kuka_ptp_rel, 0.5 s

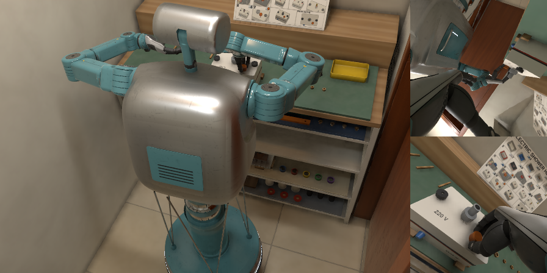R joints 83 21 -78 114 40 -103 87, 494 -42 930, 0 0 -100, 100 -9 0, 21, tips 15 29 124, 21 66 125, 4 65 125. L joints 62 73 -65 97 -1 66 -27, 486 222 1049, 62 -75 21, 75 65 12, 96, tips 15 22 118, 21 -116 118, 4 -117 120. Torso joints 255. Base. Camera -766 -414 1984, 60 28 -74, 32 -94 -10

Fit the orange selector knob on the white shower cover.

R: GRIP(26.8)
R: SET_thumb({thumb_x -0.9, thumb_y -9.3, thumb_z 1.2})
R: SET_index({index_x 0.3, index_y 7.9, index_z 1.1})
R: SET_middle({middle_x 0.2, middle_y 5.3, middle_z 0.6})
